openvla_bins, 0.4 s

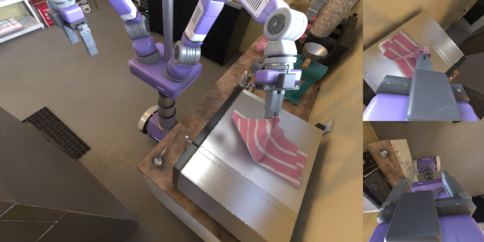R -336 -259 553, -6 54 84, -79 -54 29, 94. L 250 -14 452, 1 96 27, -100 3 -8, 2. Camera 825, 6 -54 -84

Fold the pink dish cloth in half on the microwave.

128 128 128 128 128 128 255 108 123 160 128 129 129 12
